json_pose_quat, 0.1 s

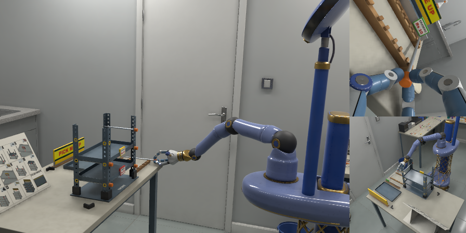R 803 -283 28, 97 2 -26, 15 -86 48, 11, tips 0 -15 146, 9 5 145, -13 8 146. Base. Camera 11 1723 738, 31 -93 -20, -94 -33 3
{"arm": {"position": [0.803, -0.283, 0.028], "rotation": [0.150, 0.764, 0.213, 0.590], "gripper": 0.011, "thumb": [0.000, -0.015, 0.146], "index": [0.009, 0.005, 0.145], "middle": [-0.013, 0.008, 0.146]}, "base": [0.000, 0.000, 0.000]}

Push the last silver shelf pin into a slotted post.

{"arm": {"position": [0.791, -0.281, 0.054], "rotation": [0.159, 0.744, 0.210, 0.614], "gripper": 0.009, "thumb": [0.000, 0.006, 0.134], "index": [-0.015, -0.009, 0.126], "middle": [0.013, -0.007, 0.127]}}
